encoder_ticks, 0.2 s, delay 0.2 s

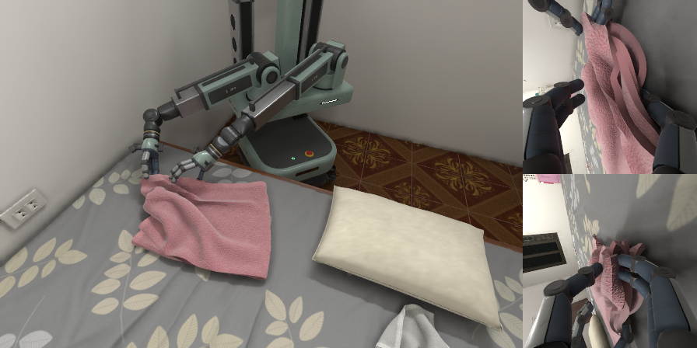R joints 85 79 83 66 -63 90, 303 -734 61, 85 -30 -44, -42 14 -90, 19, tips 0 -18 145, 12 18 146, -12 18 146. L joints -65 82 233 -152 22 148, 376 -625 58, 21 -86 -46, -11 45 -89, 71, tips 0 45 146, 12 -43 147, -12 -43 147. Torso joints 193. Camera 1068 -612 775, -63 28 -73, 39 92 1
3010,2944,83,2803,1331,3073,19,0,-18,145,12,18,146,-12,18,146,1311,2975,233,321,2295,3732,71,0,45,146,12,-43,147,-12,-43,147,193

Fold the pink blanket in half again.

3014,2946,81,2808,1326,3070,30,0,-24,145,12,23,146,-12,23,146,1311,2975,233,321,2296,3732,72,0,45,146,12,-44,147,-12,-44,147,193
